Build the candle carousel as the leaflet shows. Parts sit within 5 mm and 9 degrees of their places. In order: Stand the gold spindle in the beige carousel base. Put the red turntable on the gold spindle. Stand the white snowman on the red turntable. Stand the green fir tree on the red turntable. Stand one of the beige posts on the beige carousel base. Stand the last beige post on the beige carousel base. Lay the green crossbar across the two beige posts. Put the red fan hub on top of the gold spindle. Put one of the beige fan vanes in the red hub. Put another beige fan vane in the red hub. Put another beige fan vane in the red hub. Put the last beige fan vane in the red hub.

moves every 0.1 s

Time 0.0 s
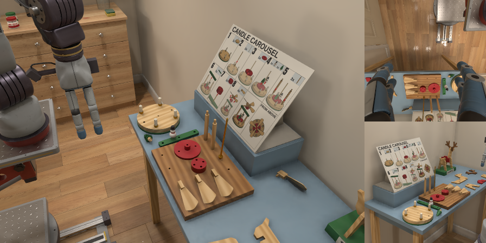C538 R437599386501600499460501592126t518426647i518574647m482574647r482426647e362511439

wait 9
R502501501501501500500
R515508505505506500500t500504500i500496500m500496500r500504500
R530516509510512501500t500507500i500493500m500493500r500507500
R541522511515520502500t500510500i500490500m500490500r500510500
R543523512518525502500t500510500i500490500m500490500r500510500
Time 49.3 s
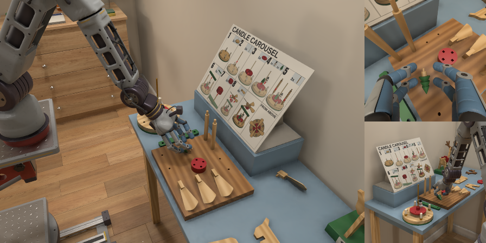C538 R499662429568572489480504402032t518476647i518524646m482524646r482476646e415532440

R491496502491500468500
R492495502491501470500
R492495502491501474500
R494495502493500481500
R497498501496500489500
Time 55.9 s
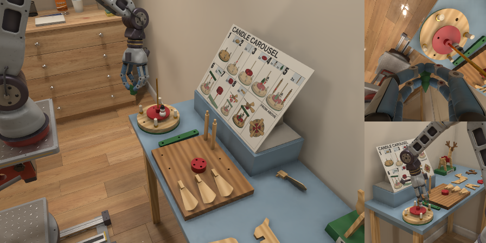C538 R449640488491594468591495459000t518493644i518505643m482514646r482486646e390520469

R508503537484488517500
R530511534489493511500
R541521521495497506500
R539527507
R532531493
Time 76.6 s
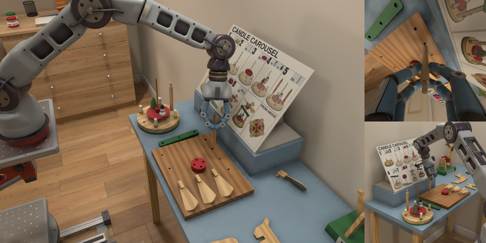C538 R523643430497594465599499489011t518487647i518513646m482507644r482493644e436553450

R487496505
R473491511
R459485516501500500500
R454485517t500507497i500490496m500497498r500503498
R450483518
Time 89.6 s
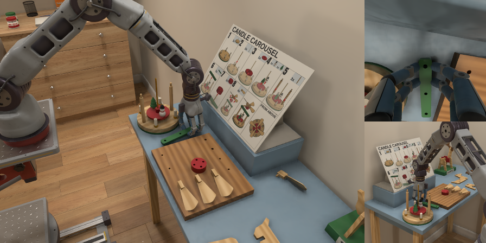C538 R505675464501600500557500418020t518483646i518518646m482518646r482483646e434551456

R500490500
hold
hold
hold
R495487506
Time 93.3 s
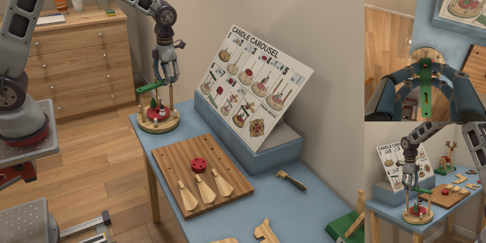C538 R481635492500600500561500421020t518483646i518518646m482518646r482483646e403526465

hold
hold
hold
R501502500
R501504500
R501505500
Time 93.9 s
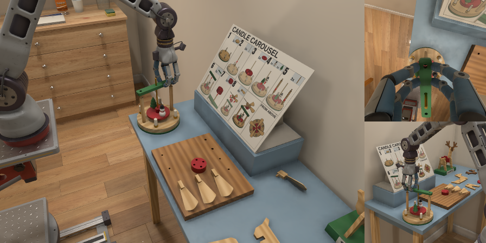C538 R481637492500600500561500421020t518483646i518518646m482518646r482483646e404526465

R500504500
R500503500
hold
hold
hold
R499503500
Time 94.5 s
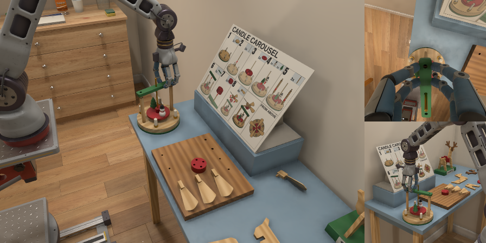C538 R481638492500600500561500421020t518483646i518518646m482518646r482483646e404527466

R499506500
R499508501
R499508501
hold
hold
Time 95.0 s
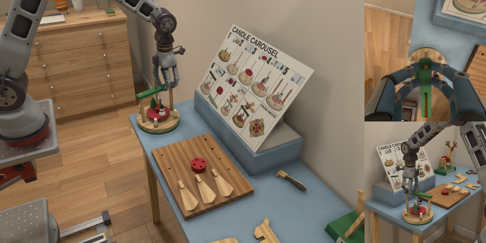C538 R481641492500600500561500421020t518483646i518519646m482518646r482482646e405527466

hold
R500501500t500517493i500476490m500476490r500525489
Rt500506498i500491497m500491497r500509497
Rt500499500i500500501m500500501r500500501
Ri500501500m500501500r500499500
hold
Rt500500499i500500499m500500499r500500499
Rt500497500i500502500m500502500r500498500
Rt500492500i500507500m500507500r500492500
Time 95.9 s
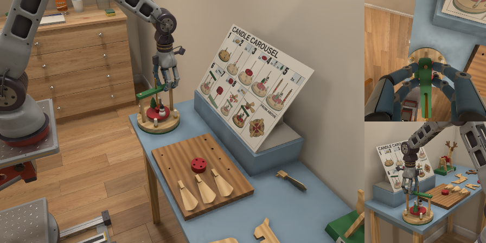C538 R481641492500600500561500421027t518479646i518522646m482522646r482479646e406527466

Rt500489500i500511500m500511500r500488500
Rt500488500i500512500m500512500r500488500
Rr500491500
hold
hold
hold
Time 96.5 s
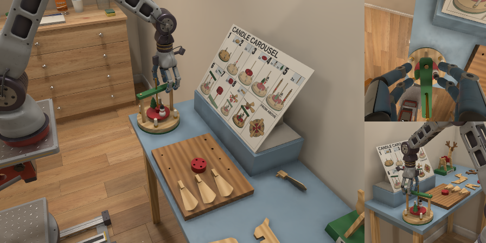C538 R481641492500600500561500421053t518466646i518534646m482534646r482465647e406527466

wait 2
R500498500
R500489500
R501479499
R502472496500499500500
R503470491500497500500
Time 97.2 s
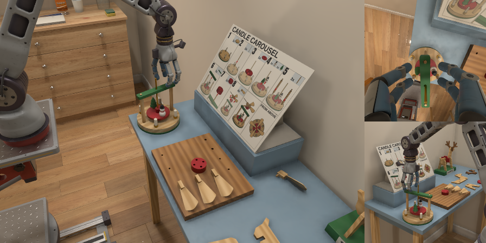C538 R481633491500600500562500421053t518466646i518534646m482534646r482465647e403526465

R506467482500493500500
R510467473500489500500
R515483462500486501500
R517502454500484501500
R518519451499483500500
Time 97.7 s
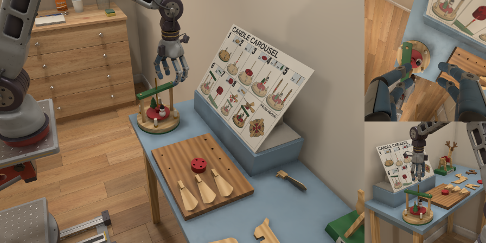C538 R487625474500600501577501436053t518466646i518534646m482534646r482465647e402524458

R517525452499481500500
R517529454500480500500
R517528453500480500500
R517527453500480499500
R517528453500479499500
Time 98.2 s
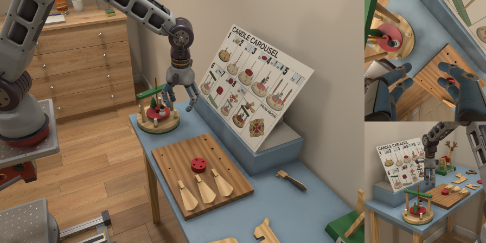C538 R496638450500600501594500466053t518466646i518534646m482534646r482465647e412530450

R517528454500479499500
R517528454499480499500
R517528453499481500500
R517528453500482500500
R517528453500484500500
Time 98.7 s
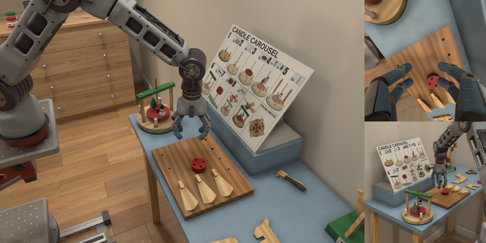C538 R504653427500600501600500499053t518466646i518534646m482534646r482465647e424540439

R516527455500486499500
R515525459499489499500
R512521466499492499500
R507512480500495500500
R503505492500498500500
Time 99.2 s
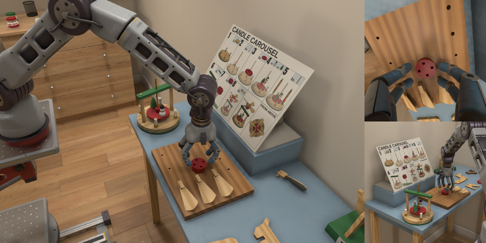C538 R510662411500600501599500514053t518466646i518534646m482534646r482465647e432550429

hold
hold
hold
R499510501
R499520501
R499524500
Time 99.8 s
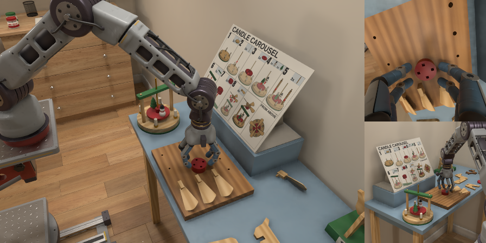C538 R510666411500600500599500514053t518466646i518534646m482534646r482465647e433552429

R500516500
R500509500
hold
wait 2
Rt500503500i500497500m500497500r500503500
Rt500506500i500493500m500494500r500507500
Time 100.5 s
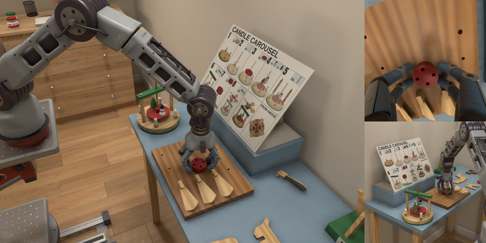C538 R510671411500600500599500514052t518466646i518534646m482534646r482466647e435554428

Rt500509500i500490500m500490500r500510500
Rt500504500i500496500m500496500r500504500
Rt500504499i500494499m500494499r500507498
Rt500508498i500488497m500488497r500513496
Rt500513496i500480494m500480494r500520494
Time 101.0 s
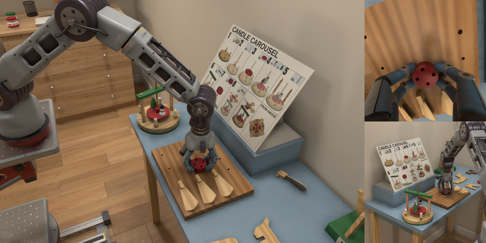C538 R510671411500600500599500514036t518474646i518526646m482526646r482474646e435554428

hold
Rm500484495
hold
hold
hold
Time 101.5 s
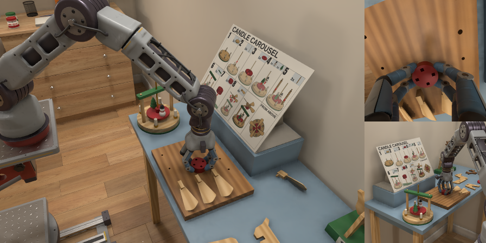C538 R510671411500600500599500514032t519477645i518525646m482523645r482475646e435554428

R500498500
R500494500
R500490500
R500487500
R500490500
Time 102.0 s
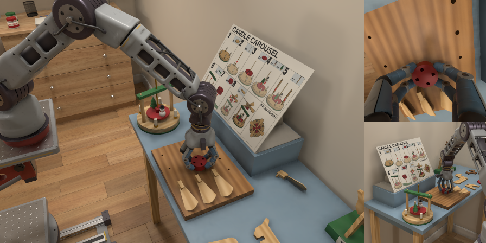C538 R510667411500600500599500514033t519476645i518525646m482524645r482475646e433552429

hold
R500499500
hold
hold
R493490513
R486480527500499500500
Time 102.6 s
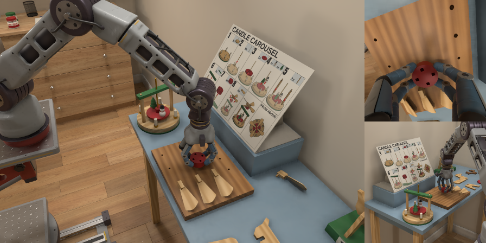C538 R508664414500600500599500514033t519476645i518525646m482524645r482475646e432551429

R479471540500498499500
R477470542500497500500
R476467545500497500500
R476467546500497500500
R476467546500496500500
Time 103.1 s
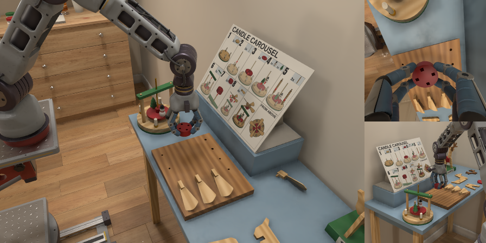C538 R497648436502600499598498519033t519476645i518525646m482524645r482475646e419535441

R476467546500496500500
R476468545500496500500
R475467545500496500500
R476468545500497500500
R476468546500497500500
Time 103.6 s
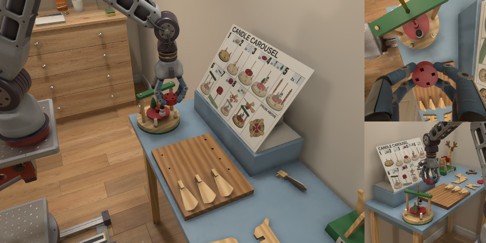C538 R485632458503600499597498525033t519476645i518525646m482524645r482475646e403524451

R476468546500497500500
R475469546500496501500
R476475545
R478483543500498500500
R483497531
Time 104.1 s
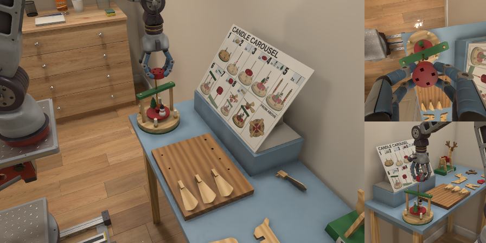C538 R473620481503600498595498530033t519476645i518525646m482524645r482475646e390518458

R490508519501499500500
R496510507
R499504503
hold
hold
R500503499i501482494m501484495r501517495
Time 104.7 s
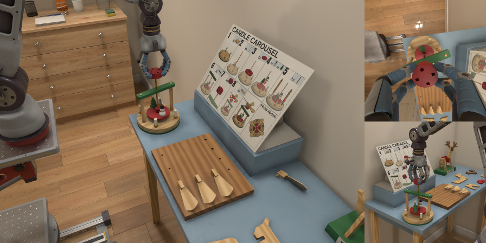C538 R471623484503600499595498530033t519476645i518525646m482524645r482475646e389518459

R500505500
R500507500i501482494m501484495r501517495
R500506500i501482494m501485495r501517495
R500505499i501482494m501485495r501517495
R500504500i501482494m501484495r501517495
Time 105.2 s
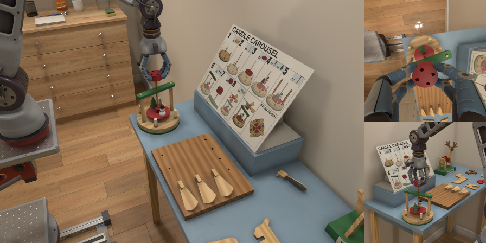C538 R471625484503600499595498531033t519475645i518525646m482524645r482475646e390519460

Ri501482494m501484495r501517495
Ri501482494m501484495r501517495
Ri501482494m501484495r501517495
Ri501482494m501484495r501517495
Ri501482494m501484495r501517495
R500502500i502482494m502484495r502517495
R500505500i502482494m502484495r502517495
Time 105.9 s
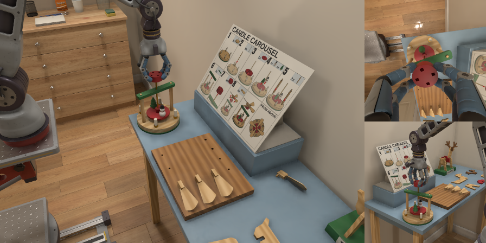C538 R471626484503600499595498531033t519475645i518525646m482524645r482475646e391519460

R500507500i502482494m502484495r502517495
R500508500i502482494m502484495r502517495
R500506500i502482494m502484495r502517495
R500504500i502482494m502484495r502517495
Ri502482494m502485495r502517495
Ri502482494m502485495r502517495
Ri502482494m502485495r502517495
Rt499508498i501487496m501488497r501513497
Rt500503499i500495499m500496499r500505499
Rt500499500i500501500m500501500r500499500
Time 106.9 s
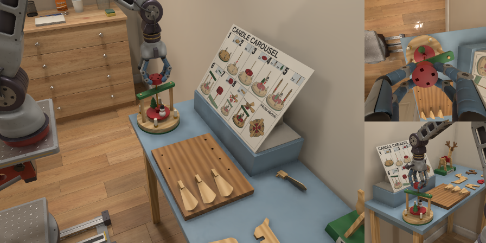C538 R471629484503600499595498530035t519475646i518525646m482525646r482474646e392519460

hold
Rt500499500
Ri500501500m500501500r500499500
Rt500497500i500502500m500502500r500497500
Rt500492500i500508500m500508500r500493500
Rt499491500i500508500m500509500r500493500
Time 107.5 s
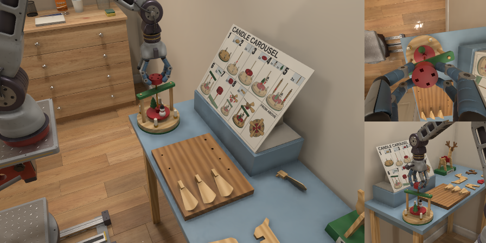C538 R471629484503600499595498530043t519470646i518529646m482529646r482470646e392520460

Rt499495501m500506501
hold
Ri500501501
R500498500
R500489499
R501480498
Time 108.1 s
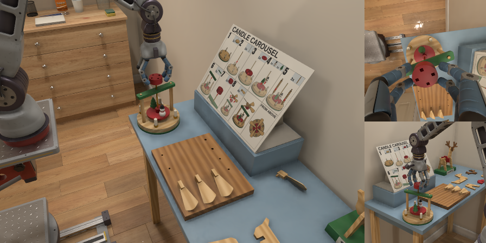C538 R471628484503600499595498531054t518465647i518535647m482535647r482465646e391519460

R507477491
R516482483500499499500r500500501
R526493471500498497500
R533501464500497496500
R536508459500497495500
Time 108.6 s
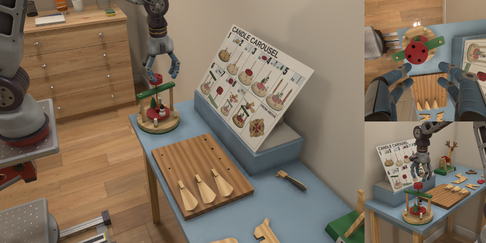C538 R481621473506600500594495533054t518465647i518535647m482535647r482465647e393520456

R536511459500497494500
R536514458500497493500
R537514458500496493500
R537514458500496493500
R536514459500496493500
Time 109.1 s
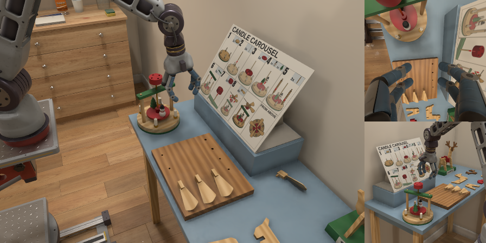C538 R499627453516599501591485539054t518465647i518535647m482535647r482465647e404525449

R536514459500496492500
R536514459501495492500
R536514458501495492500
R536515458501495492500
R536514458501496491500
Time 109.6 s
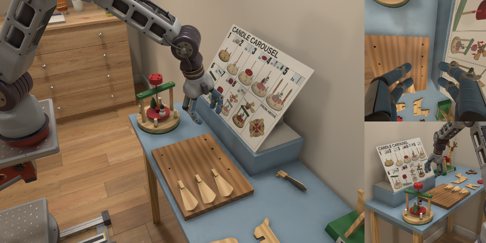C538 R518634432528596504585473545054t518465647i518535647m482535647r482465647e416533440

R536515459501496491500
R535514458501496492500
R536514459502495492500
R536514458502496493500
R536514459502496493500
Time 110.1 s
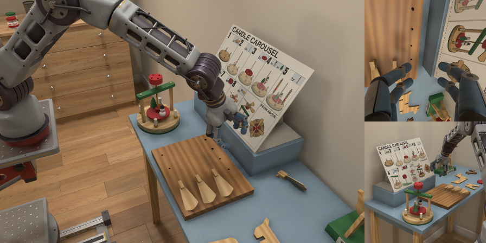C538 R536641411540591509577461551054t518465647i518535647m482535647r482465647e428546427

R536515459501496493500
R536514458501496493500
R537515458502497494500
R536514459502497494500
R534513462501498495500
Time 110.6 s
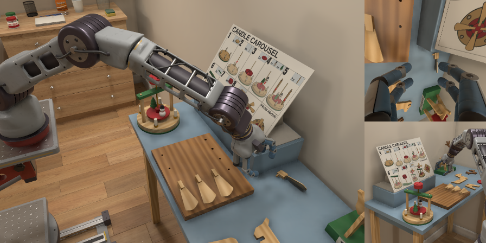C538 R554648390548587515570453554054t518465647i518535647m482535647r482465647e439568414

R529511468501498496500
R518507481
R507503492
hold
hold
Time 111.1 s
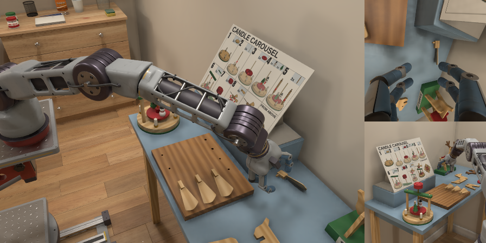C538 R562651382550585517567450555054t518465647i518535647m482535647r482465647e444585408

hold
B504500500
B517500500
B534500500
B547500501
